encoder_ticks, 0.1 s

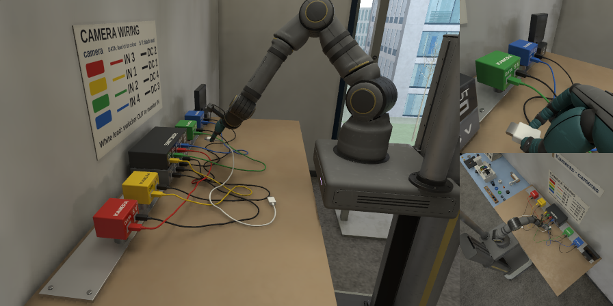R joints 36 36 34 120 71 -51 4, 517 -139 98, 57 -2 -82, -2 -100 0, 2, tips 11 31 103, 13 55 104, 5 38 52. Torso joints 592. Base. Camera 313 860 495, 13 -90 -41, -99 -14 1
2460,2461,2433,3413,2861,1470,2091,2,11,31,103,13,55,104,5,38,52,592,0,0,2048

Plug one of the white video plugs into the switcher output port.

2463,2465,2430,3409,2843,1481,2094,0,13,40,101,15,47,103,5,38,52,592,0,0,2048
